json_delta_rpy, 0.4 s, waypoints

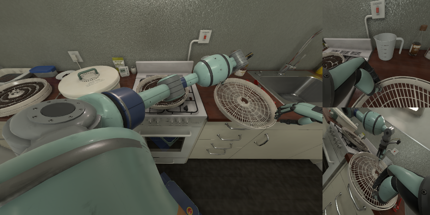R 704 -107 980, 22 27 -94, 21 93 31, 7, tips 15 38 123, 21 60 125, 5 61 125, -13 65 122. L 778 218 998, 38 -21 -90, -24 -96 13, 5, tips 16 -33 125, 21 -52 125, 6 -54 125, -12 -50 121. Camera 106 58 1375, 48 50 -72, 71 -70 -1

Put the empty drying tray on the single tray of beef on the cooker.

{"right": {"position": {"x": 4.6, "y": 7.6, "z": -61.5}, "rotation": {"roll": 8.8, "pitch": -0.2, "yaw": -3.6}, "grip": 0.35, "thumb": {"thumb_x": 0.4, "thumb_y": -15.8, "thumb_z": 1.1}, "index": {"index_x": 0.0, "index_y": 11.3, "index_z": 0.1}, "middle": {"middle_x": -1.0, "middle_y": 10.0, "middle_z": 0.4}, "ring": {"ring_x": 0.0, "ring_y": 7.1, "ring_z": -0.9}}, "left": {"position": {"x": -0.9, "y": -0.5, "z": 0.9}, "rotation": {"roll": -0.5, "pitch": 0.0, "yaw": 0.0}, "grip": 0.00, "thumb": {"thumb_x": 7.6, "thumb_y": -45.5, "thumb_z": -26.5}, "index": {"index_x": -1.6, "index_y": 23.0, "index_z": -12.0}, "middle": {"middle_x": -1.7, "middle_y": 11.3, "middle_z": -5.7}, "ring": {"ring_x": 0.4, "ring_y": 4.5, "ring_z": -2.1}}}
